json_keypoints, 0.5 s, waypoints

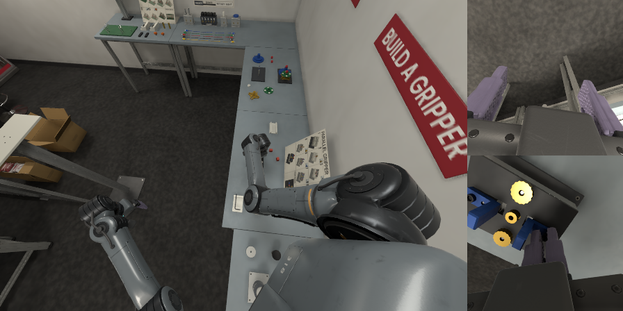R 370 -485 972, 7 -11 -99, -95 31 -10, 8. L 588 174 1117, 0 0 -100, 0 -100 0, 94. Base. Camera 200 -49 1851, 29 -35 -89, -77 -64 0
{"right": {"points": [361.7, -472.6, 1091.1, 383.6, -489.6, 973.5, 357.2, -481.0, 970.6]}, "left": {"points": [587.6, 173.7, 1236.9, 587.8, 116.8, 1116.9, 587.8, 230.8, 1117.0]}, "base": [0.0, 0.0, 0.000]}

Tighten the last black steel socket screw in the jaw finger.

{"right": {"points": [360.3, -474.1, 1090.1, 369.8, -497.3, 972.3, 367.4, -477.5, 970.0]}, "left": {"points": [586.8, 173.6, 1236.5, 586.8, 116.6, 1116.5, 586.8, 230.6, 1116.5]}}
